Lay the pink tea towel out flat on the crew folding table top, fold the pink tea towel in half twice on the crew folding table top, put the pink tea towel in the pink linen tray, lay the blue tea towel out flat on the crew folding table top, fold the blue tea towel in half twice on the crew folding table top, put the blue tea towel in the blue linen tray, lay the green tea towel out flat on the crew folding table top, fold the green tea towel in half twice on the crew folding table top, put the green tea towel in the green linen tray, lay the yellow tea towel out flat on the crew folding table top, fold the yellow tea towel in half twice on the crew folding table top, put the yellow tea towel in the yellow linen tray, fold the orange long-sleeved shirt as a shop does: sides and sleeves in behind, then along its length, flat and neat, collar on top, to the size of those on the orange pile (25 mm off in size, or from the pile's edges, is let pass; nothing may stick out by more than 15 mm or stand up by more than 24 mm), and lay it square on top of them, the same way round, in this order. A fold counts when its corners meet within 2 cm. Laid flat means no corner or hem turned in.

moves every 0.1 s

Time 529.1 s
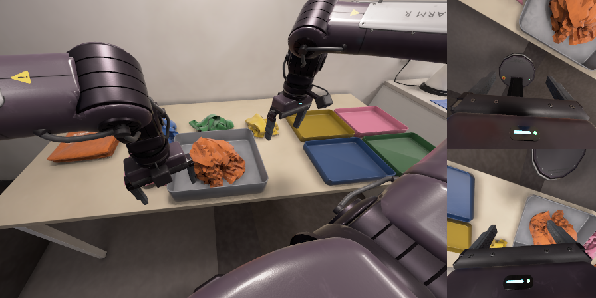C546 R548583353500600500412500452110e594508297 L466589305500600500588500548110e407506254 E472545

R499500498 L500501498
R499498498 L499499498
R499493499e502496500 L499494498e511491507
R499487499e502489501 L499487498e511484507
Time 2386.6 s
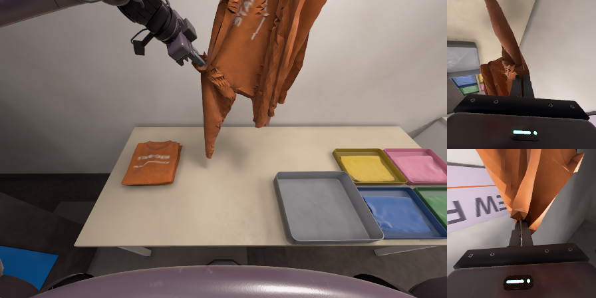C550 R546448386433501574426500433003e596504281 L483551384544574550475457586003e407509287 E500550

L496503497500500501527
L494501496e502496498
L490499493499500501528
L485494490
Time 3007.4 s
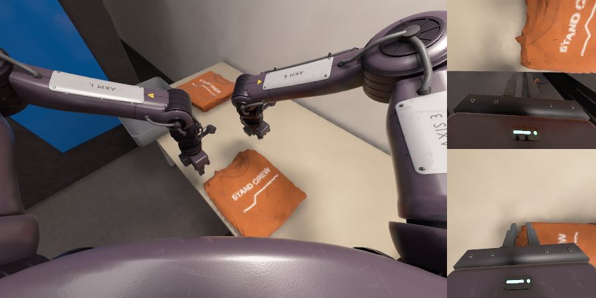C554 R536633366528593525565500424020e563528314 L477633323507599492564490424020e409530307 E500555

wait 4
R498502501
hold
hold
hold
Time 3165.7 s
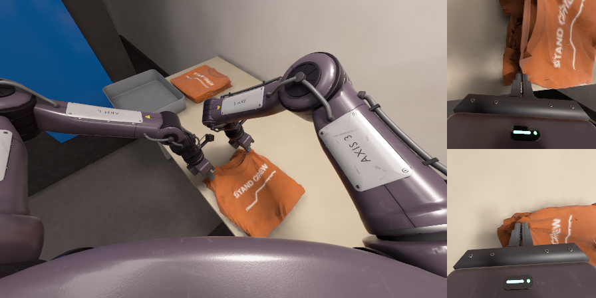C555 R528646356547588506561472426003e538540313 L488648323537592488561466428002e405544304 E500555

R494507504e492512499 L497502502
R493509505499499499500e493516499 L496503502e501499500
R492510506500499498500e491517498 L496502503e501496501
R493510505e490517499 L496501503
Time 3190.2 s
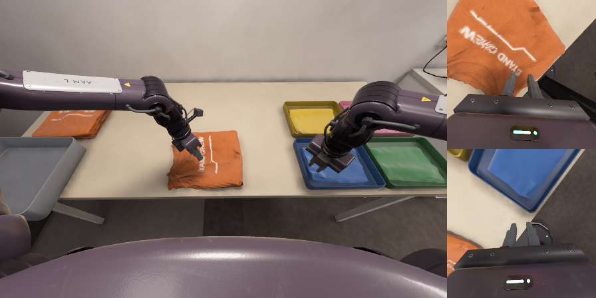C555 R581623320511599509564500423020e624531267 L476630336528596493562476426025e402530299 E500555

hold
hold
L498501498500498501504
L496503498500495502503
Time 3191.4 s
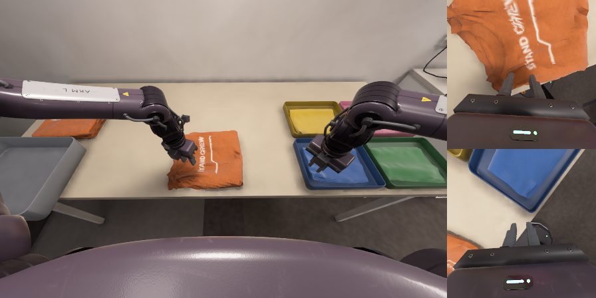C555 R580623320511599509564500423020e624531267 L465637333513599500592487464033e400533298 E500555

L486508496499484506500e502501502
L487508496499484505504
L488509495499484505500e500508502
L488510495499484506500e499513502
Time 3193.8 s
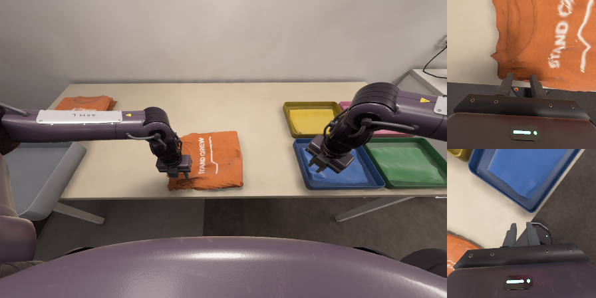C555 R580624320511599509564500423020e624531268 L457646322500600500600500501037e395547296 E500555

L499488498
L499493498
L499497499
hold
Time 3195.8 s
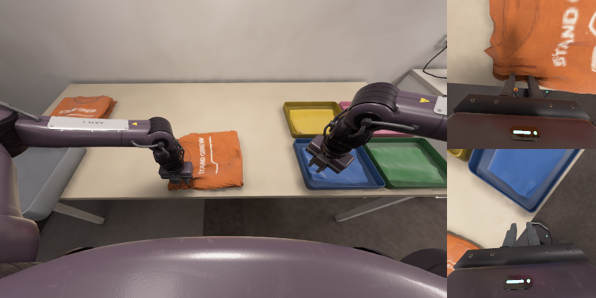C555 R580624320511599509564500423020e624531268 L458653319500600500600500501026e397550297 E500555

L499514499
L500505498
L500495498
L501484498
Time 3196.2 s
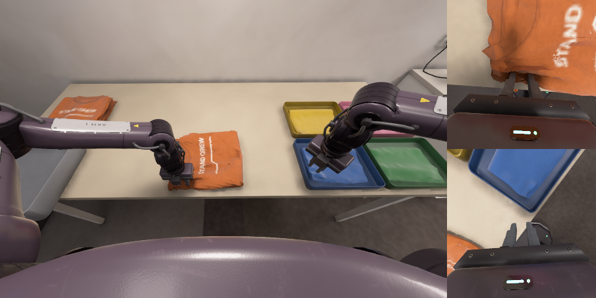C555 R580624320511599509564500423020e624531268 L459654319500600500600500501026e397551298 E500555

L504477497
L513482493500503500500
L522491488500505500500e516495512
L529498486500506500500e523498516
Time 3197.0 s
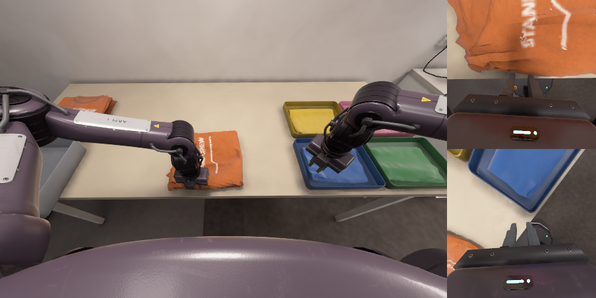C555 R580623320511599509564500423020e624531268 L473651313500600500600500491026e407550305 E500555

L499515504
L499513504
L500510504
L499507504
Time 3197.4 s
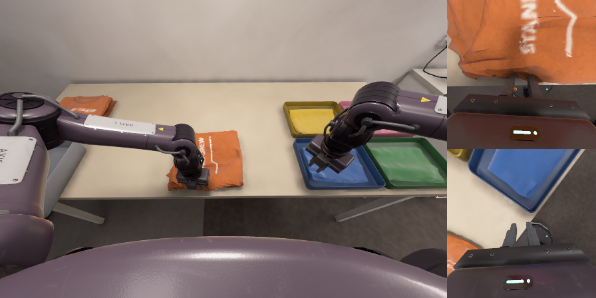C555 R580623320511599509564500423020e624531268 L473656315500600500600500491026e409553305 E500555

L499503503
L499491502
L500479500
L502476499500501500500
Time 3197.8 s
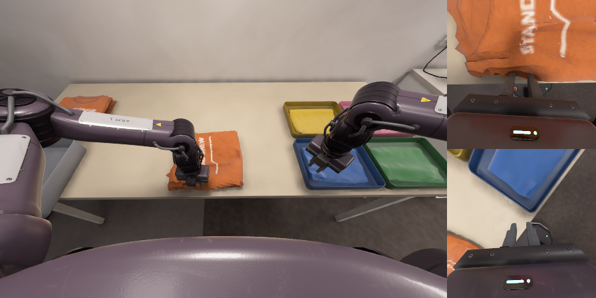C555 R580623320511599509564500423020e624531267 L474651316500600500600500491026e408551305 E500555

L506480498500503500500
L518490494500506500500e516492508
L529499491500509500500e528498513
L532505490500510500500e531503513
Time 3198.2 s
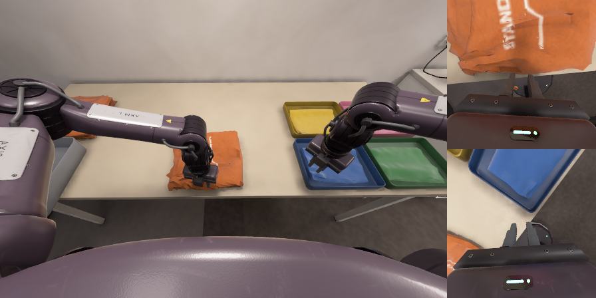C555 R580623320511599509564500423020e624531268 L483647313500600500598500480026e414548308 E500555

L527509492500509500500e528505511
L515513497500506500500
L505517501
L500516503
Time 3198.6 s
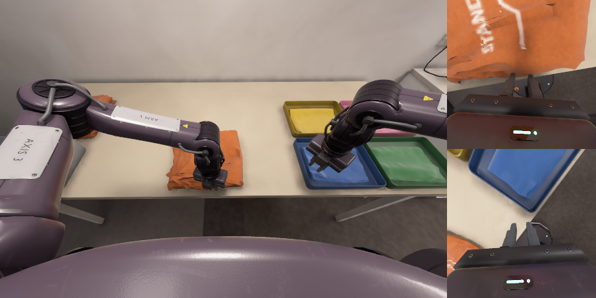C555 R580622320511599509564500423020e624531267 L489652313500600500596500473026e423550311 E500555

L498513504
L498510505
L498508505
L499503504
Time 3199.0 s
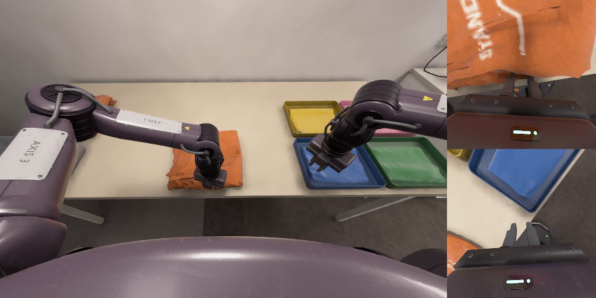C555 R580622320511599509564500423020e624531267 L489655315500600500596500473026e423553311 E500555

L499496503
L499485502
L499477500
L499478498
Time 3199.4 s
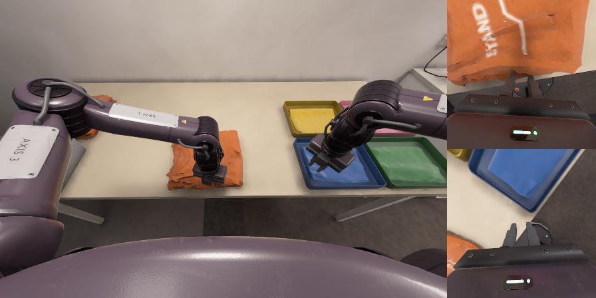C555 R580622320511599509564500423020e624531267 L489648316500600500596500473026e422550311 E500555

L500483498
L500491499
hold
hold
hold
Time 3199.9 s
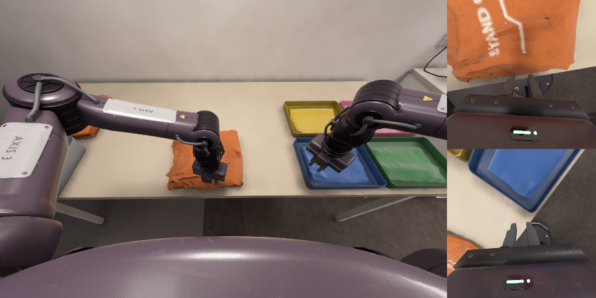C555 R580622320511599509564500423020e624531267 L489644316500600500596500473026e421547311 E500555

R495501502 L497501499
R489502505500500500506 L496500501500501499506
R480504509500499501500 L493500503501503499500e496494499
R473506514499499501512e481488530 L491499504501505500511
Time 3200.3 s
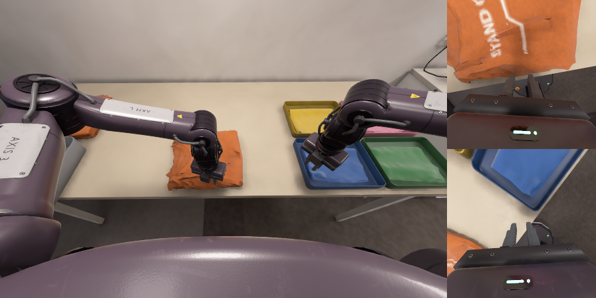C555 R576625323510599508564500423020e620529273 L487645317500600500596500471026e420548310 E500555

R469507517499499501500 L491499505500506500500
R466506517499499501511 L489499505499506500511
R465504518500499501500 L489497506500506500500
R466507517499499501506 L489499504500506500505e493493497
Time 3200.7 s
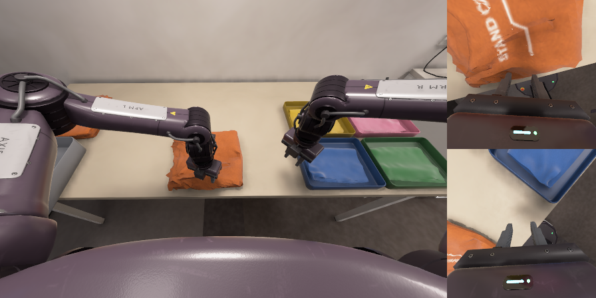C555 R562626331509599507565499424038e610526287 L483644319500600500593500463042e416546309 E500555

R466508518499498502500e471499528 L489499504500505500500e494492497
R466508518499498502505 L489498505500505500505
R465506519 L490498505501506500500
R466507519499499501506 L489500505501506500505
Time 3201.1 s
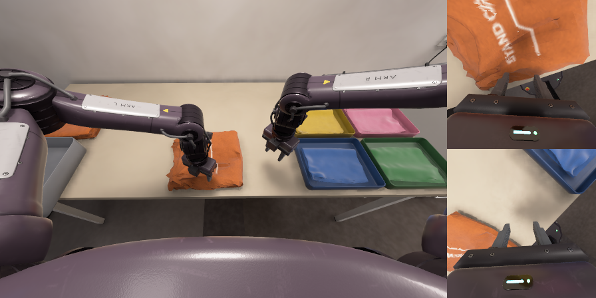C555 R547630339507600505567499426049e597527299 L479643322500600500589500455052e413544307 E500555

R466505520 L489499505500506500500
R466505519500499501505 L489498505500506500505
R465506518500499502500 L489498506500506500500
R465507518499499502506 L489498506500506500505
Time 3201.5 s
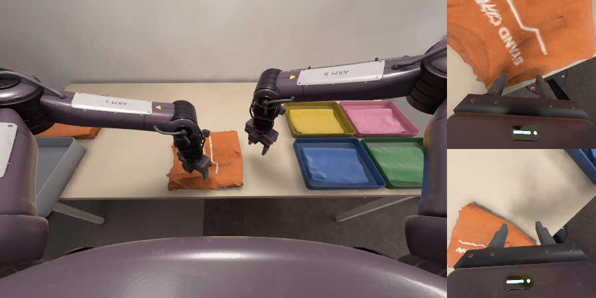C555 R534632347505600504568499427060e583530307 L475642324500600500585500448062e410542306 E500555

R466507518499499501500e464506513 L490498505500505500500
R466506519500498501506 L490498505500505500505
R466505519500498501500 L489498504500506500500
R466506518499499501505 L489498505500506500505
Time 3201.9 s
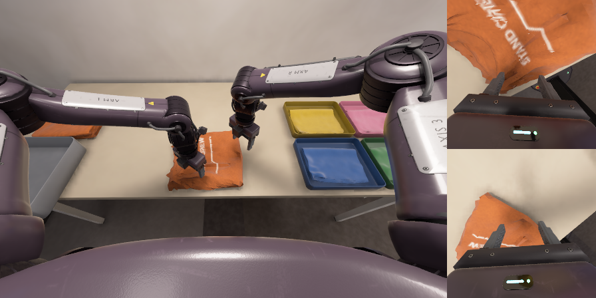C555 R518635357503600502570499428072e567534312 L470641327500600500580500440072e407541304 E500555

R467506518499499501500 L490499505500506500500
R467506518500499502506 L490499505500506500506
R469506517500499502500 L490499504500505500500
R473506515 L490498504501505500500
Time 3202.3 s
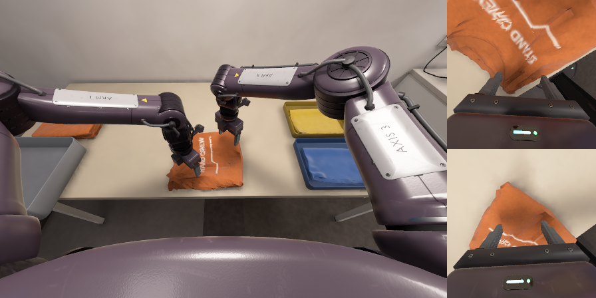C555 R504637365501600501571500429083e551540313 L466640329500600500574500433083e405540302 E500555

R480505510500499500500 L493499503501504500500
R487503506 L495499501500502500500
R494501502500500501500
R499500500500500501504
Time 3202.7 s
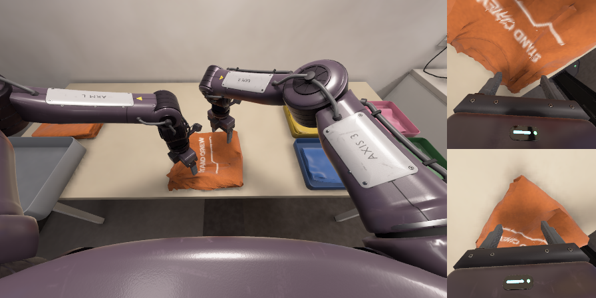C555 R498639368500600500571500430083e541543312 L464639330500600500572500430083e404539301 E500555

hold
L500501499
hold
R500500499500500500503
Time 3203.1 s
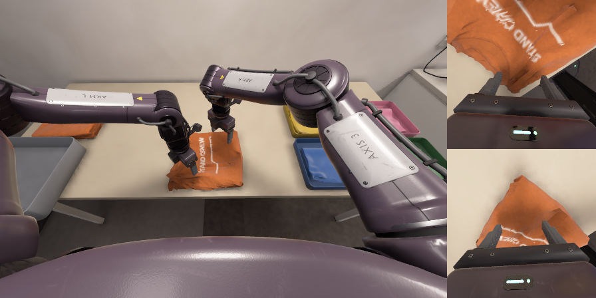C555 R498639368500600500572500430087e541543312 L464639330500600500572500430083e404539301 E500555

R500501499500500500497
hold
hold
hold
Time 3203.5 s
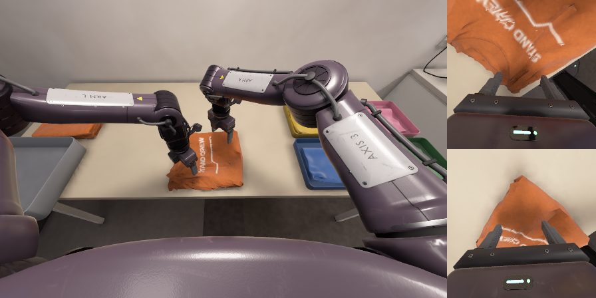C555 R498639368500600500572500430084e541543312 L464640330500600500572500430083e404539301 E500555

hold
R500500498
R500499497
R501499496
hold
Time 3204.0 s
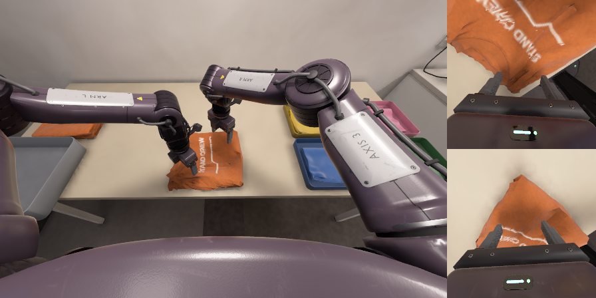C555 R498639368500600500572500430084e542543312 L464640330500600500572500430083e404539301 E500555

hold
hold
R500502499 L499502499
R500504499 L500504499
R499508498 L500508499
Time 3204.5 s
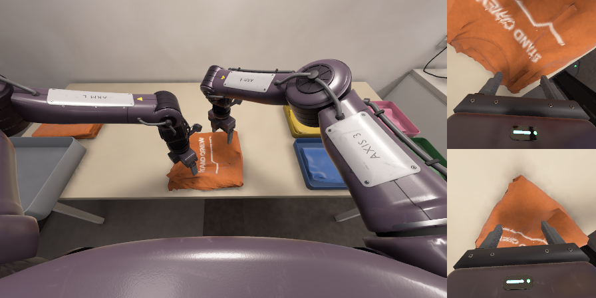C555 R498639368500600500572500430084e542543312 L464640330500600500572500430083e404540302 E500555

R499512498 L500512499
R500515499 L499514499e504503503
R500515499 L500514499
R500516498 L500514499
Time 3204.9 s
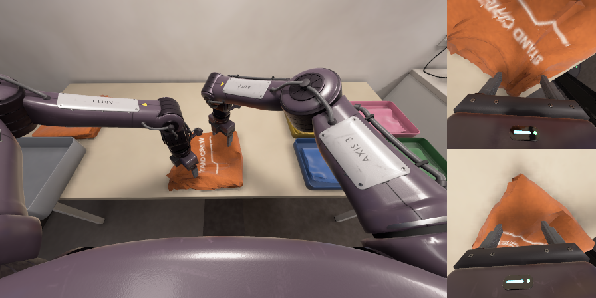C555 R498644368500600500572500430084e541547312 L464645330500600500572500430083e405542303 E500555

R500516498 L500515499
R499516498 L500514499
R499516498 L500514499
R500515499 L500515499
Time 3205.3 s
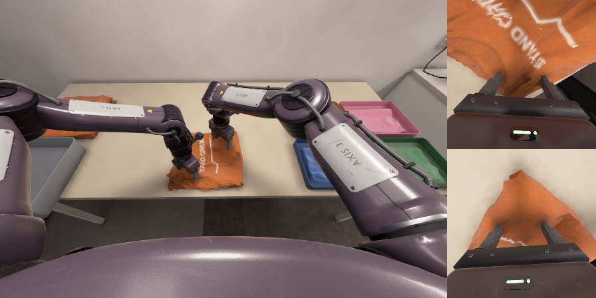C555 R498652367500600500572500430084e539552312 L464652330500600500572500430083e406545304 E500555

R500514499 L499514499
R499514499 L499513499
R499513498 L500513499
R500510498 L500510499
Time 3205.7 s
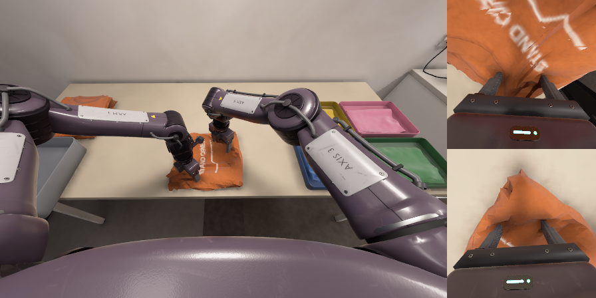C555 R497657368500600500572501430084e537556311 L464657331500600500572500430083e407549305 E500555

R501510498 L500507499
hold
hold
hold
R501509498499502498500 L499506500499501500500
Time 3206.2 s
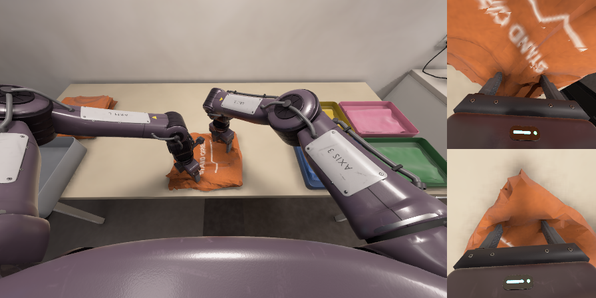C555 R497657369499600501572501430083e537556312 L464658331500600501572501430084e408549305 E500555

R503509498499503498500 L499505502499503500500
R506509497499505499500 L499505505499505499500
R510509497499507499500 L499506509499507499500
R512510496498509498500 L498505510500509500500
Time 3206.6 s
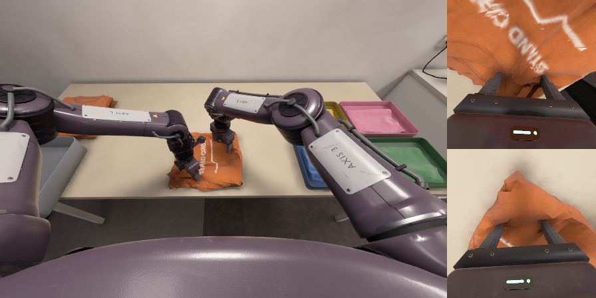C555 R498657369498600502567502426084e540556313 L465658334500600500567500426083e409549306 E500555

R513509495498510498500 L498505510500509500500
R514509495498510498500 L498506511499509500500e507497504
R515509495498510498500 L498505511499509500500e507496504
R515509494498510498500 L498505511500509500500
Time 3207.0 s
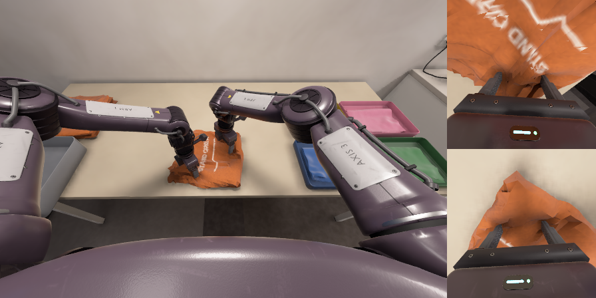C555 R502657368498600502557503418084e545555314 L464657338500600500556501417083e411547307 E500555

R515509494497510497500 L499506511500510499500
R515509493497510497500 L500505511500510499500
R514509493498510498500 L500505511499509500500
R514509493498510498500 L501505511499509500500
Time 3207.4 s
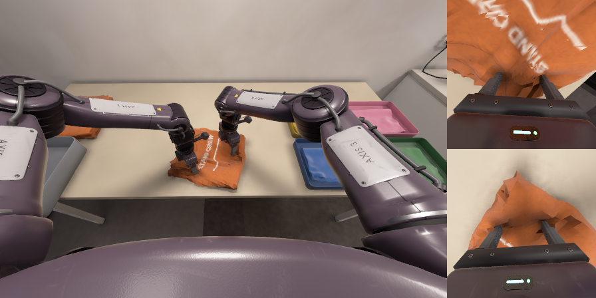C555 R506657367498600503545503411084e550555314 L464657342500600501544500410083e414546308 E500555

R514509492497510498500 L501505511500509500500
R513509492497510498500 L501505511500509500500
R512508492497510498500 L501505511500509500500
R512508491497510498500 L502505511499510500500
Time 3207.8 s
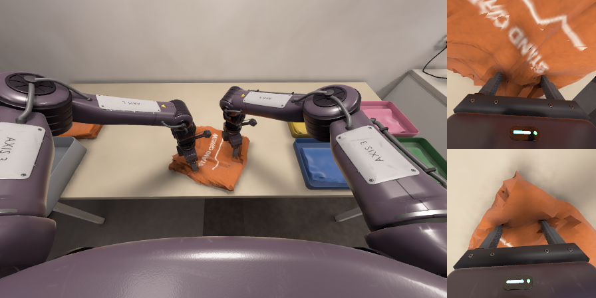C555 R510657366499600502532503405084e555555314 L465657347500600501532501405083e417546309 E500555

R512509491498510498500 L502505510499510500500
R512509490498510498500 L503505509500509500500
R511508488497510498500 L503505508500509500500
R511508488497510499500 L504505508500509500500
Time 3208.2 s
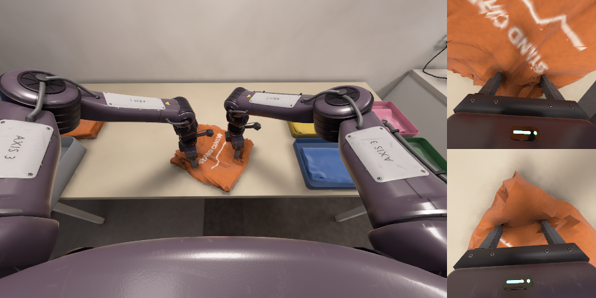C555 R513657363499600503519503402084e561556314 L466657351500600501519501402083e420546311 E500555

R511508489497510499500 L504506508500509500500
R510508489497510499500 L504506508499510500500
R509508488497510498500 L504505508499510499500
R509508487497509498500 L504505507500509499500
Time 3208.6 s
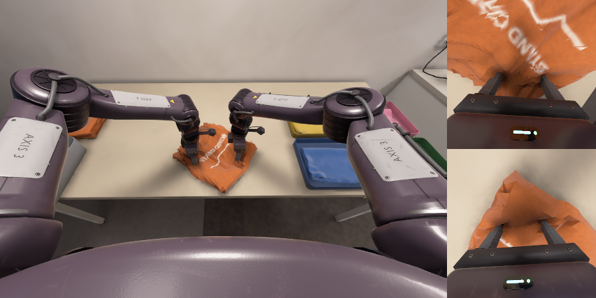C555 R516657360499600503505503400084e566556314 L468657355500600501505501400083e424546312 E500555

R509509486497509499500 L504505506500509500500e507507502
R509509485497510499500 L505505506500510500500e507509502
R508508485497510499500e508507498 L506505505499510500500e509508502
R507509485497510499500e508509498 L506505505499509500500e510507502
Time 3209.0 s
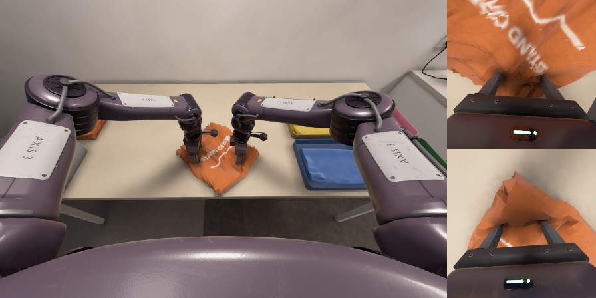C555 R518658357500600503493503400084e571558313 L470659357501600501493501400083e427549312 E500555

R506508485497510499500 L506505504500509500500e508507502
R507508485497509499500 L507506505500510500500
R507508484497509500500 L507505505500510500500
R507508483497510500500 L507505503500509500500
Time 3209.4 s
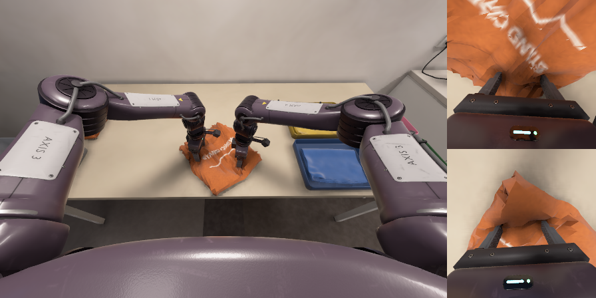C555 R520658352500600503478503402084e575558312 L473659360500600501478501402083e430550313 E500555

R506508483497510500500 L508505502499509500500
R505508483497509499500 L508505501499510500500
R505508483496509499500 L508505501500510500500
R504508482496510500500 L508505500500509500500
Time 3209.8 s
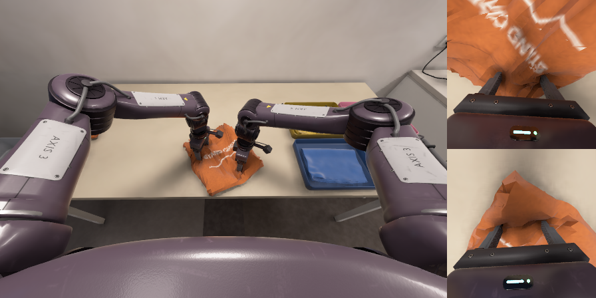C555 R522658347500600503465503406084e579559310 L476659361500600501465501406083e434549314 E500555

R503508482497510500500 L508505500499509500500
R504509482497509500500 L508505500499510500500e507507501
R503509482497509500500 L508506499500510500500e506509501
R502508481497509500500 L508505498499509500500
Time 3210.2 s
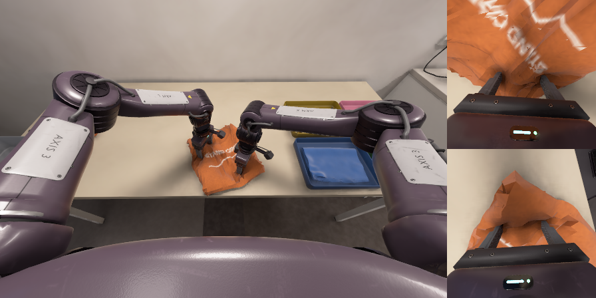C555 R523656342500600503453503412084e583560309 L479657362500600501453501412083e436549314 E500555

R502509481497510500500 L508506498499509499500
R501508481496510500500 L509505497499510499500
R501508481496509500500 L509505497499510500500
R501508481497509501500 L509505497500510500500
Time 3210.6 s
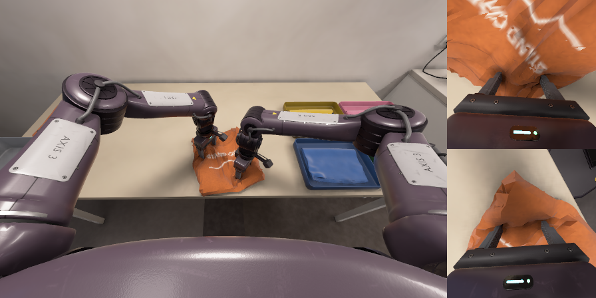C555 R523657336501600503441503419084e585562308 L482658362500600501441501419083e439550314 E500555

R501508480497509501500 L509505495500510500500
R500508480497509500500 L509505495499509500500
R500508481497509500500 L508505496499508500500
R500508485497507501500 L506505496499506500500e505507500
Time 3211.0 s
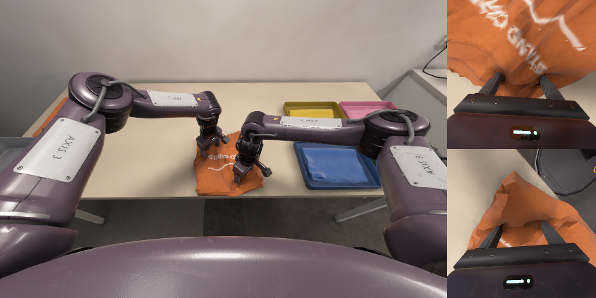C555 R523657330501600503431503428084e587563306 L486658361500600501431501427083e442549314 E500555

R501508489497504501500 L504505497499504500500e503508500
Re501502499 Le502506500
L501505497
hold
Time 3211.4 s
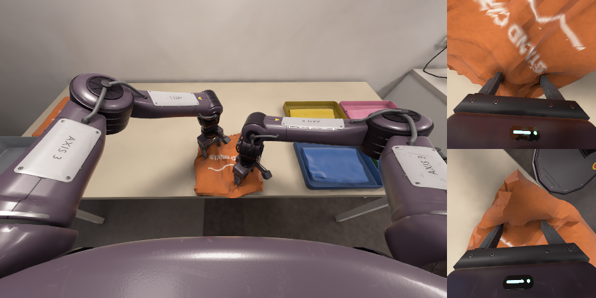C555 R523657328501600503429503430084e587563306 L487657361500600501429501429083e442550314 E500555

hold
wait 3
R500508491 L500505494
R500508488 L500505491
R500508484e503501499 L500505487
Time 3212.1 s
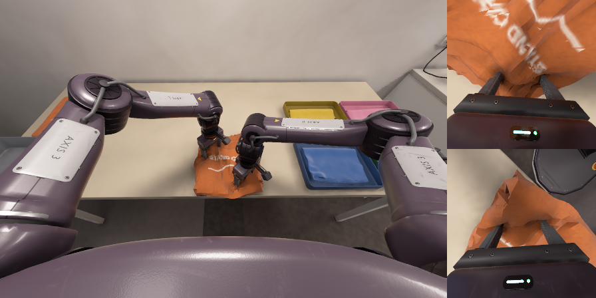C555 R523657327501600503429503430084e588563306 L487657360501600501429501429083e441550314 E500555

R500508482e503498499 L500504485
R500507481e503497499 L499504484
R501505482e503497499 L498505484
R500500485e503495500 L498505487
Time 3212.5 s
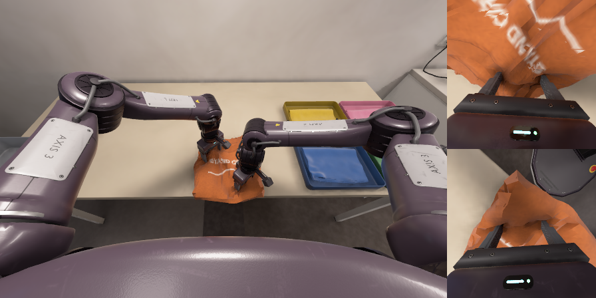C555 R523657322501600503429503430084e588561306 L487657355501600501429501430083e437549314 E500555

R499493490e502489501 L499505491
R499486494e501482502 L499505493
R499481497e502481501 L499505493
R500480499e501480501
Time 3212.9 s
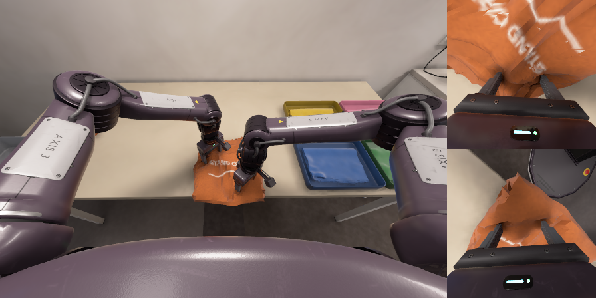C555 R523651319501600500429501430084e589554307 L487657353501600501429501430083e436548314 E500555

R500480500e500477502 L499505494
R502483500e503483499 L499504492
R504486501e506489497 L499505490
R506489501e505489497 L499505490
